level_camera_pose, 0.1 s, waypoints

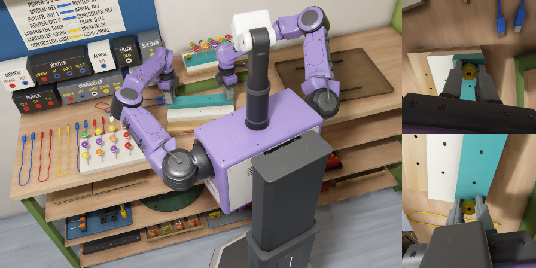R 15 1068 1218, 0 100 0, -38 0 93, 23. L -228 1067 1217, 0 100 0, 24 0 97, 25. Base. Camera 1159, -7 73 68, 100 9 0
R504767555500600500462500593023 L443767554500600500524500597025 B500500500

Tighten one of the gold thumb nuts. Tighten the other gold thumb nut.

R504767555500600499538501592014 L443767554500600500586500551015
